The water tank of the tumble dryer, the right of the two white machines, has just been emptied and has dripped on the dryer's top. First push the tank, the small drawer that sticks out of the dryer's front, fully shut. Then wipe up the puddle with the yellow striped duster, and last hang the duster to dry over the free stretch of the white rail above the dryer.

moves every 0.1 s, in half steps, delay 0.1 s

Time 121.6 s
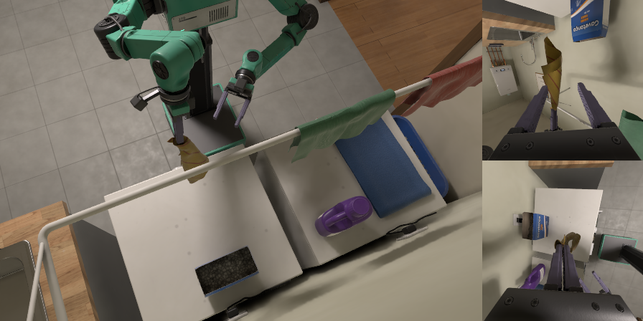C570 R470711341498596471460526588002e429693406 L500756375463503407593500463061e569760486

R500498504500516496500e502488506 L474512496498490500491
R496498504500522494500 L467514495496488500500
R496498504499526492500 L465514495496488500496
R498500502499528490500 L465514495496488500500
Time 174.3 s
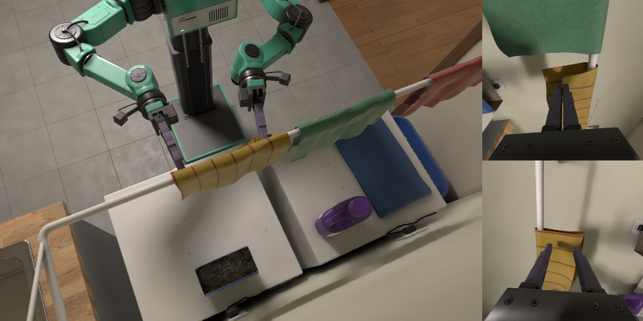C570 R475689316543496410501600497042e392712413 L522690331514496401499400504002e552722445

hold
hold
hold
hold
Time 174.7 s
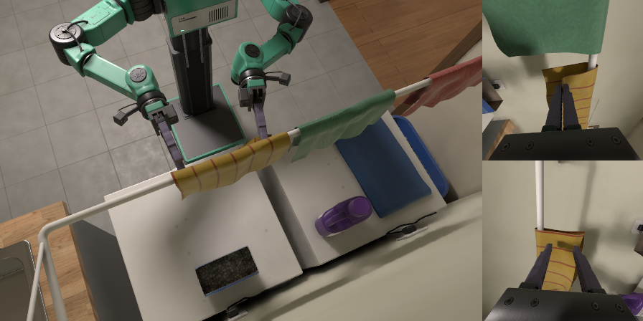C570 R475689316543496410501600497042e392712413 L522690331514496401499400504002e552722445

hold
L502498504500500500510
L502498504500500500507
hold
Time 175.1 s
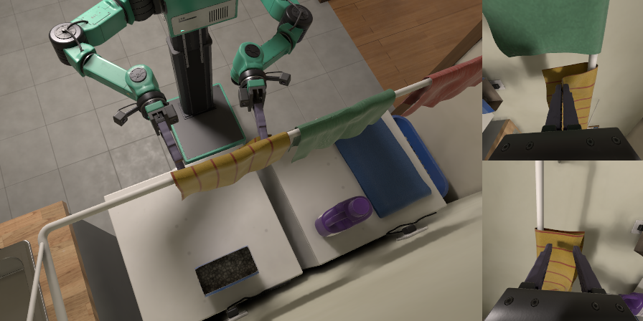C570 R475689316543496410501600497042e392712413 L522690331514496401499400504012e552722445

hold
L500498504500500500507
hold
hold
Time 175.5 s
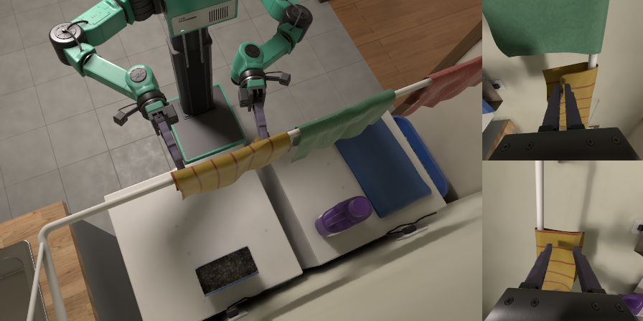C570 R475689316543496410501600497042e392712413 L522690330514496401498400503015e552722445

L502498506
L502498506500500500507
hold
L502498504498500500505
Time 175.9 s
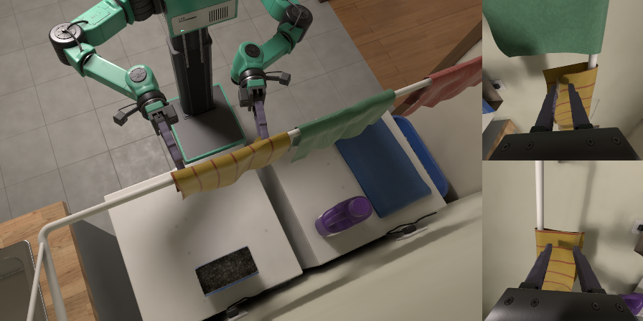C570 R475689316543496410501600497042e392712413 L522690331514497401498400503022e552722445

L500498506
L499498510500500500505
L497498514
L497496516500500500504
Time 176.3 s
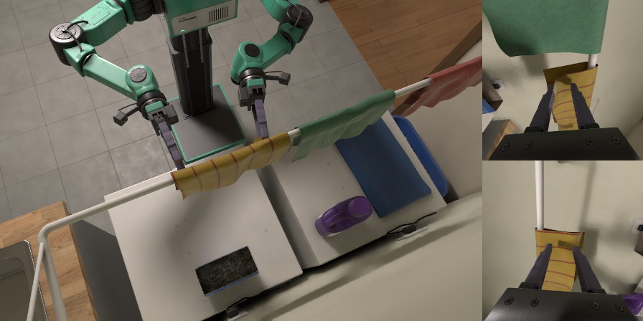C570 R475689316543496410501600497042e392712413 L521690332514496401498400504032e553722446

L497498516
L496498518500500500504
L496498518
L496498518
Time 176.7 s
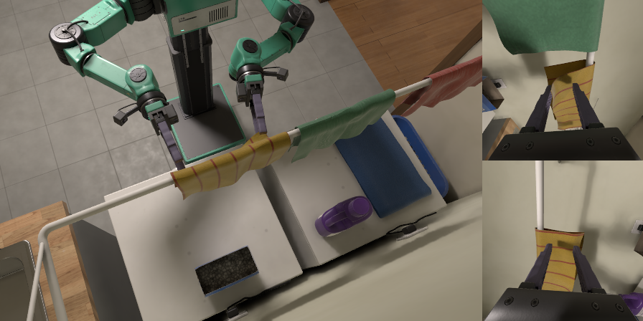C570 R475689316543496410501600497042e392712413 L520690335514496401498400503040e554723446

L496498518e506496503
L496498518
L497498514
L501498508500500502503
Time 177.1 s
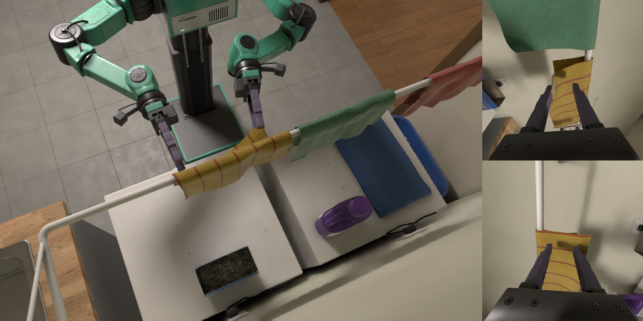C570 R475689316543496410501600497042e392711413 L519691338514496401498400503040e555722447

hold
hold
hold
hold
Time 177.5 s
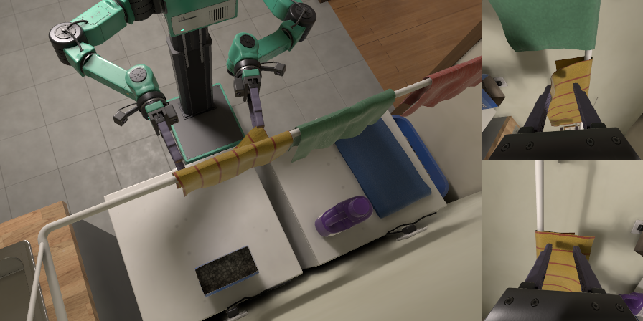C570 R475689316543496410501600497042e392711413 L519690338514497401499400503043e555722447

hold
hold
hold
hold
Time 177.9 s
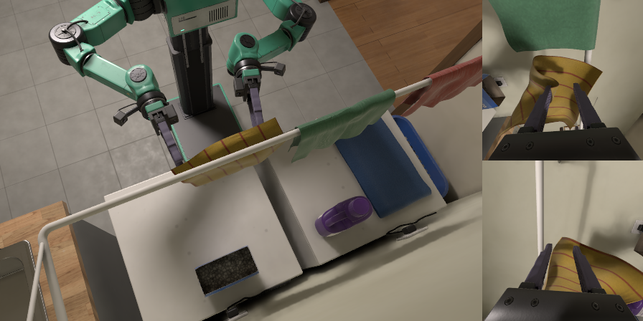C570 R475689316543496410501600497042e392711413 L519690338514497401499400503043e555722447

hold
hold
hold
hold
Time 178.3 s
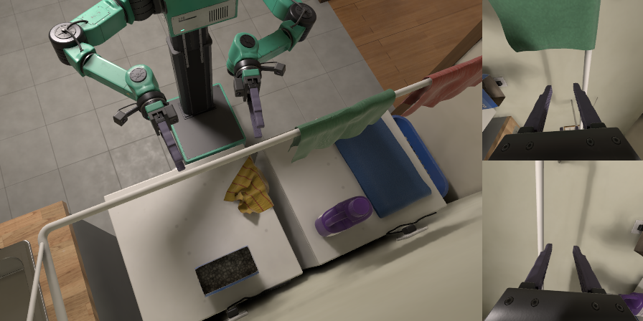C570 R475689316543496410501600497042e392711413 L519690338514497401499400503043e555722447

hold
hold
hold
hold
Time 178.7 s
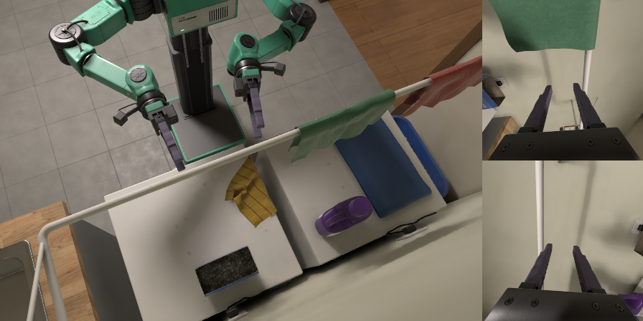C570 R475689316543496410501600497042e392711413 L519690338514497401499400503043e555722447

hold
hold
hold
hold
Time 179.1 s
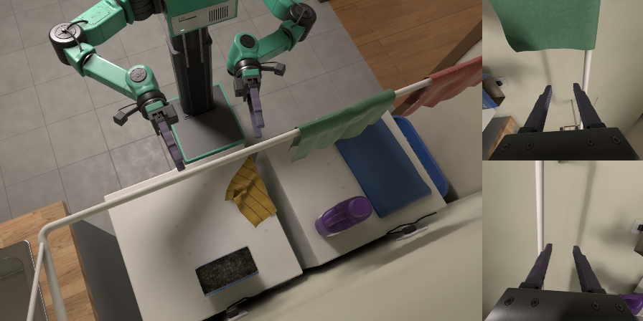C570 R475689316543496410501600497042e392711413 L519690338514497401499400503043e555722447

hold
hold
hold
hold
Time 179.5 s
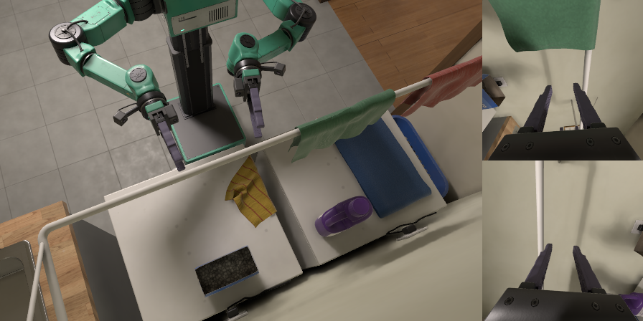C570 R475689316543496410501600497042e392711413 L519690338514497401499400503043e555722447

hold
hold
hold
hold
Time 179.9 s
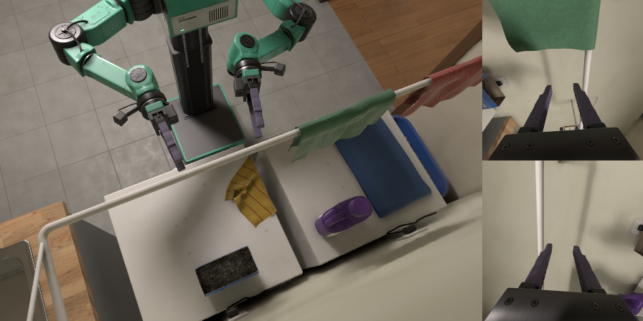C570 R475689316543496410501600497042e392711413 L519690338514497401499400503043e555722447

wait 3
R500500504 L500502504
R500510504e502512498 L500510504e500512500
R502522506e504526498 L502522504e500526500
R502534504e504538498 L502534504e500538500
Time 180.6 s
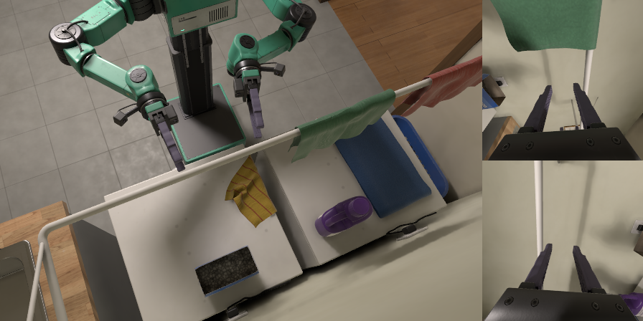C570 R474691316543496410501600497042e392714413 L519692338514497401499400503043e556725447

R502544504e502544498 L502544504e500546500
R502550504e502546498 L502550502e500548500
R500548504e502546498 L502548504e500548500
R500542504e502544498 L500542504e500546500
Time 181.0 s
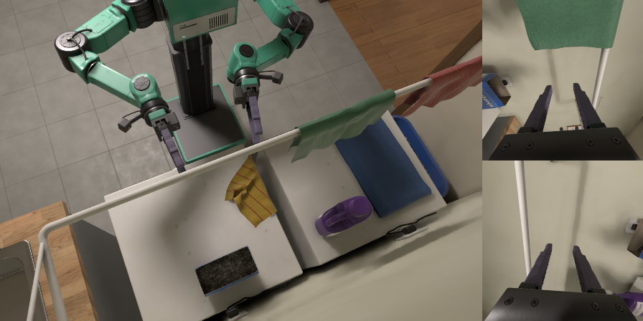C570 R475701316543496410501600497042e392724413 L519703337514497401499400503043e556735447

R500536504e504542498 L500538504e498542500
R502540504e504542498 L500542504e500544500
R502542504e504544498 L502544506e500546500
R502542504e502546498 L502544504e500546500
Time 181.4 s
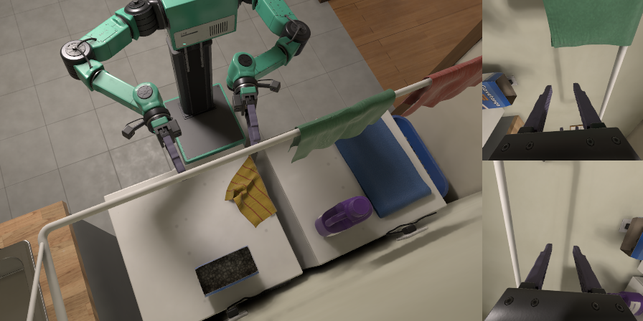C570 R474711316543496410501600497042e392734413 L519713338514497401499400503043e556745447

R500542504e502544498 L502540504e498544498
R500536504e502540498 L500534504e498540498
R500534504e504538498 L500534504e498538498
R502536504e504540498 L500536504e498540500
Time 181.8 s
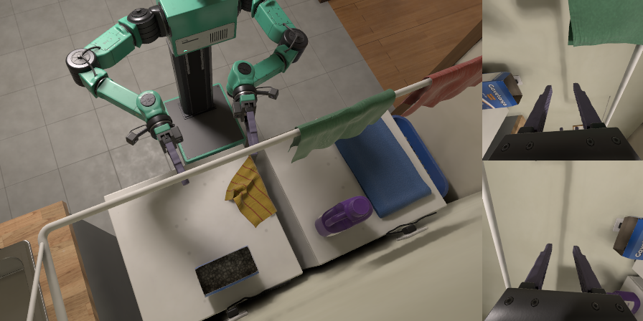C570 R474720316543496410501600497042e392743413 L519722338514497401499400503043e556754447

R502530504e506540498 L502532504e498540498
R502518504e504528498 L502520504e498528498
R502506504
R500500506
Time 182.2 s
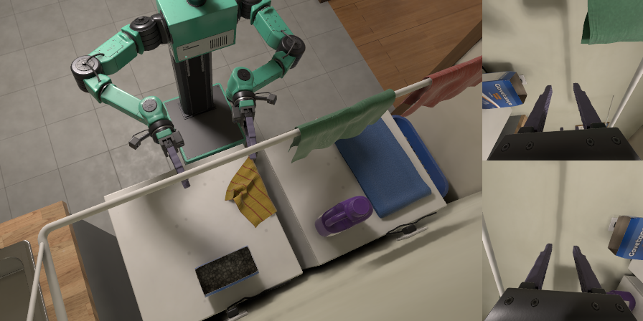C570 R475726316543496410501600497042e392749413 L519728337514497401499400503043e555760447

hold
hold
hold
R505518508510500497503 L509514515508498505500
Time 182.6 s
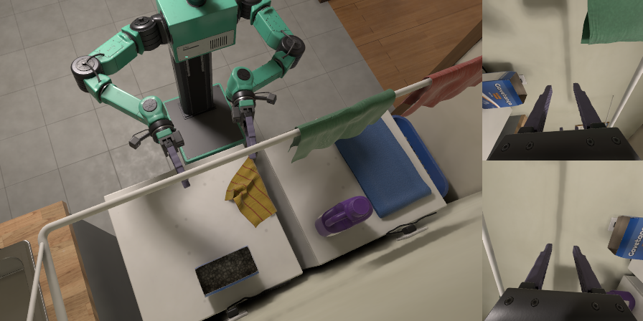C570 R474726316543496410501600496042e392749413 L519728338514496401499400503043e555760447

R507538517522500496508 L517530533517498513503
R508552525530500496500 L520538547524496518500
R508558529534500495505 L522540552528494520500
R508564529536502495500 L522544552530496520500
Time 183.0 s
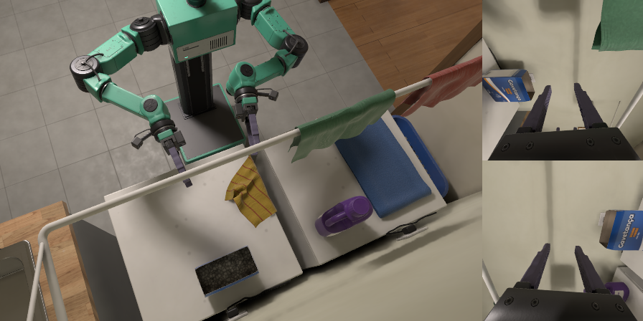C570 R476735319543510410505599514055e391749414 L522734345516512402509401490046e560761450

R508566527536502495504 L522546550530496522503
R510564527536500495500 L522546548530494522500
R510562527536500495505 L522546550532494521500
R508562529536502495500 L520546552532494521500
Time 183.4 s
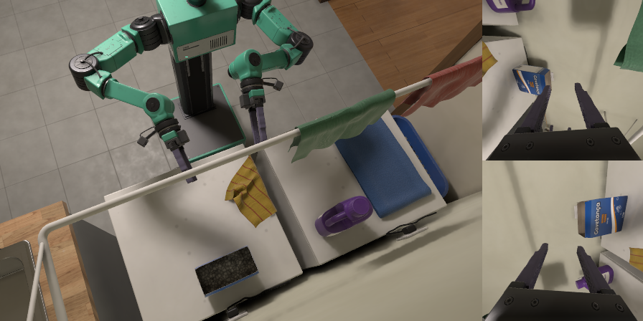C570 R478750325544532416509592539064e390748415 L527745355515535408525408469049e564762454

R509562531536502493505e506492498 L521546554530496522504
R511562533536500493500e506492498 L520548552530498520500
R511562531536500495505e506498496 L518552551532498519500
R513566531536502497500e513494491 L516554547532500519500
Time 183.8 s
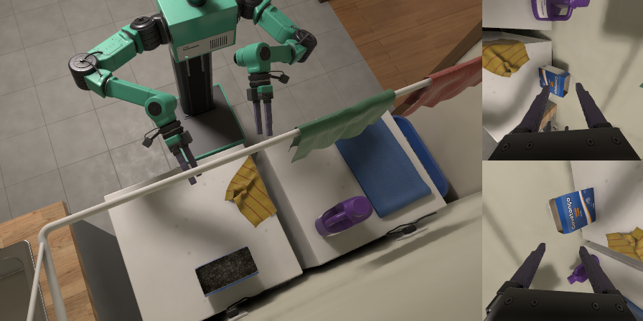C570 R479764331545551427514577562074e391748414 L531755366510557419540423451053e568764458

R516566529536504497505 L516558545532502519500
R522568528536506497500 L516562543532506519500
R527570530534508499500 L515566541532508517500e516512523
R533572531534510501500 L513568539532510517500
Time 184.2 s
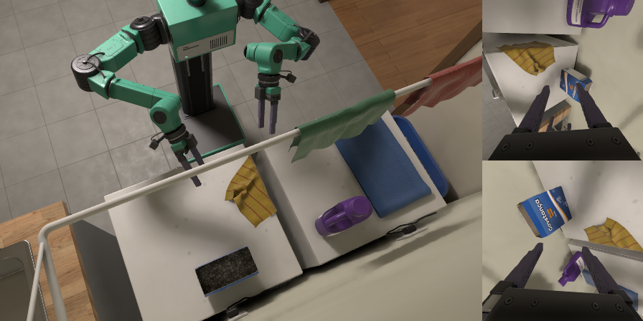C570 R483779337544568441518557580079e395747411 L534769375498575434548443433053e572768464

R537572529534512503500 L511570539532510517500
R542574527532512503500 L511570537531512515500
R546576526533514505500 L511570535531512515500
R548576526531516507500e574498470 L511570535531512515500
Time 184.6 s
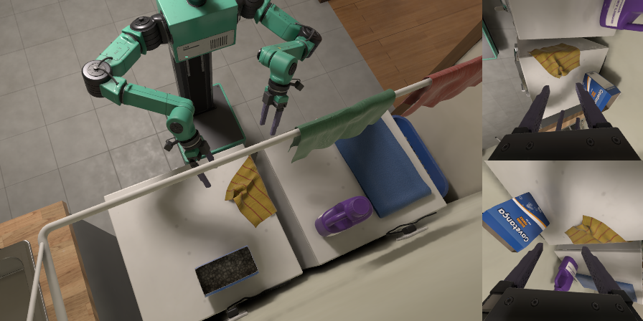C570 R492796343538582457525536590079e406747405 L537785383483588455547467418053e574772468

R552574526529516508500 L511566535529512516500
R552572524529516510500 L509554531523510512500
R552574526529516510500 L506538524517508509500
R554574526529518510500 L503518514510504505500
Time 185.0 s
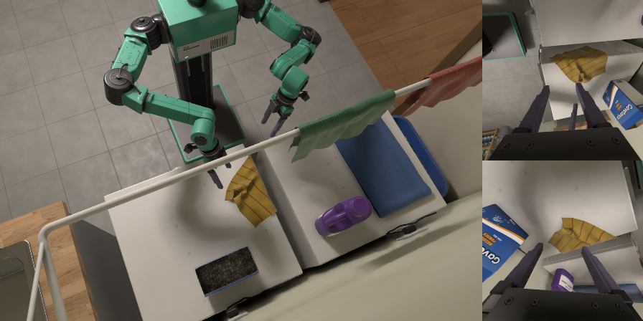C570 R503812348527592473534517592079e424750400 L539798390471592474543488410053e575775470

R552576524527516508500
R546582522523512506500 L498498502
R536584519516510505500e579544509
R523574512
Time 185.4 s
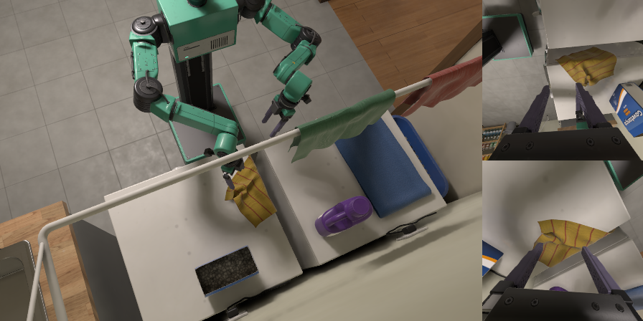C570 R515831353519598489544501590079e444759400 L539800391469592477542492409053e575775470

R513554507500502500500
R502528504
hold
hold
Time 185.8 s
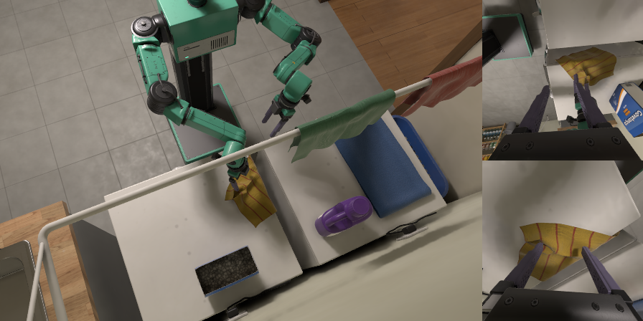C570 R517841354518598491546500589079e447763401 L539799391469592477542492410053e575775470

hold
hold
hold
R498498500 L496500500
R496498498 L496500498
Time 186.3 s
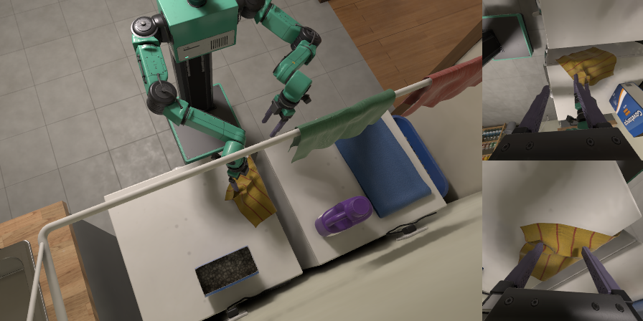C570 R517841353518598490546500589079e447763401 L539800391469592477542492410053e575775470

hold
R496498502
hold
hold
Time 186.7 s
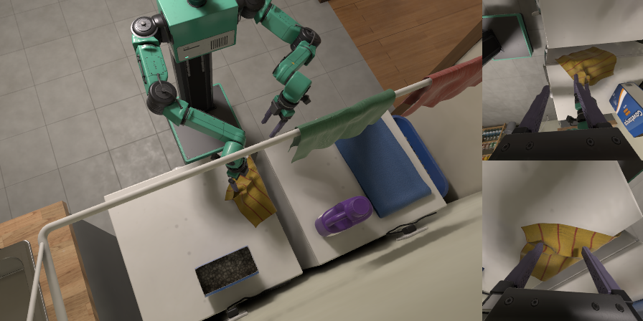C570 R517841353518598490546500589079e447763401 L539800390469592477542492410053e574775470

R493514507
R489530509
R489530509
R493522507
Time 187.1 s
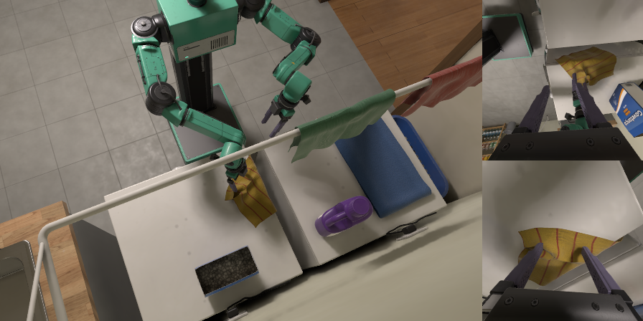C570 R516846354518598490546500589079e445765401 L539800390469592477542492410053e574775470

R496516504
R494514500500502500500
R477508490500508500500
R454504478500514500500
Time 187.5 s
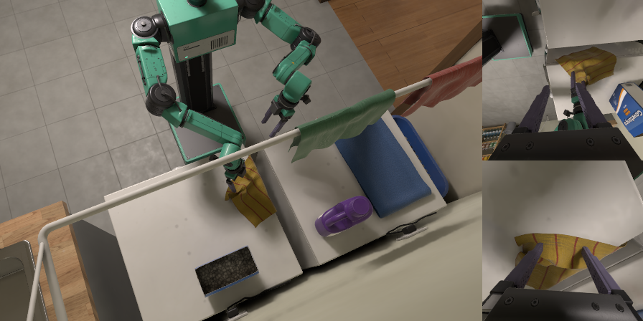C570 R514848354518598490548500588079e445766401 L539800391469592477542492410053e574775470

R441504469500518500500e475494492
R437504467500520500500
R437504469500522502500
R437504471502524502500
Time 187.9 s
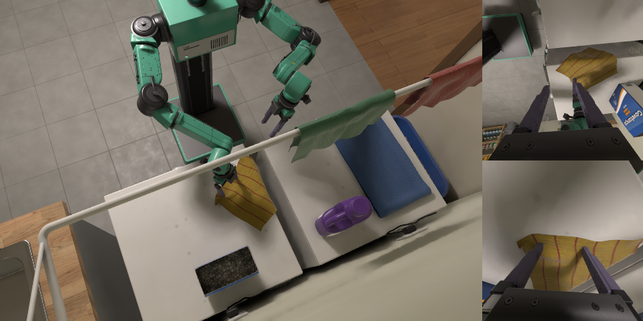C570 R502848347517598487560500580079e437765400 L539800390469592477542492410053e574775470

R438504475502526502500
R436504477502526502500
R434504479502528502500
R432504482502530502500
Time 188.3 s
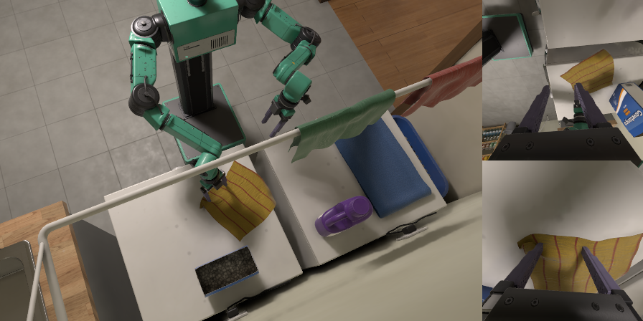C570 R490848341514598485574500567079e430764399 L539800390469592477542492410053e574775470

R433506486504530504500e478492502
R435506491504530504500e478492502
R447506514504528504500
R461506537506524503500
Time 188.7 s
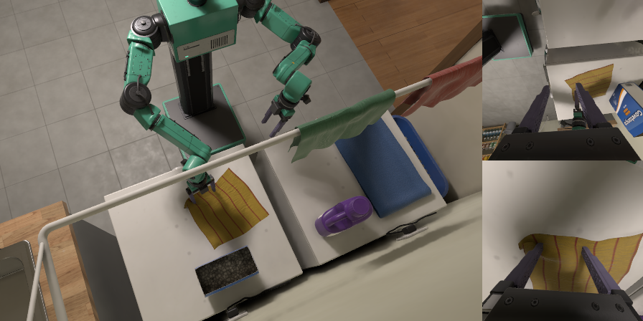C570 R478848340509598485586500550079e423762399 L539800390469592477542492410053e574775470

R472506552508518503500
R483506560508512503500
R489506559508510503500
R492506553508508503500
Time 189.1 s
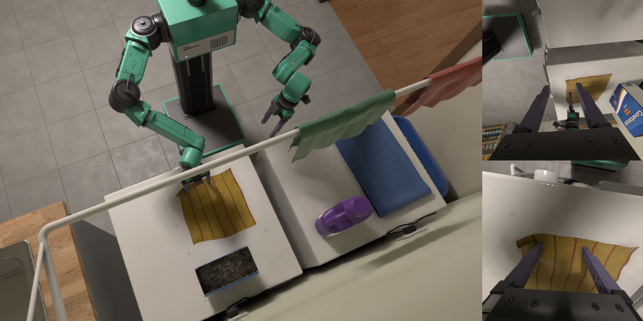C570 R474848351505599488591500541079e416760401 L539800390469592477542492409053e574775470

R495504535
R495504516
hold
hold
R499490506 L481518490
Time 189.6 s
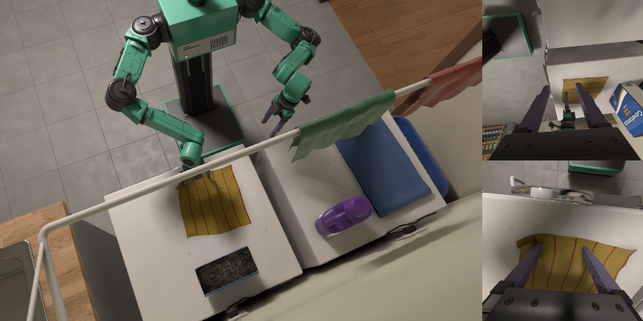C570 R474848354504599490592500539079e415760401 L539800390469592477542492410053e574775470

R494476504 L462540475502500500500
R475476492506496500500e492488503 L449554466502502502500
R452486484514490499500e492494503 L443562461502502502500
R442492481516486497500e490500503 L440566459502502502500
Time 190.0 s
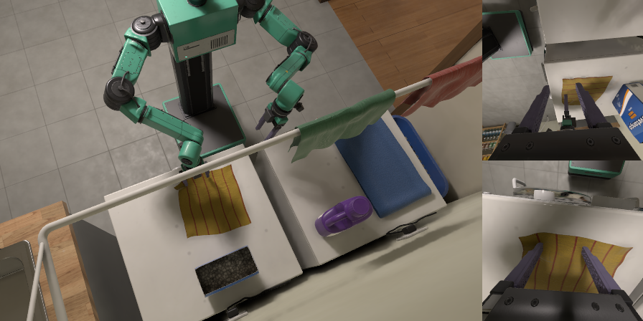C570 R470845354505600494591499542079e412758402 L531809384468592479541494409053e568779463

R446492482514480497494 L440566459502502502500
R467492489506454498500 L440564459502500500500
R490496499498426498487 L442566459502500500500
R498498504494412499500 L442566459502502502500
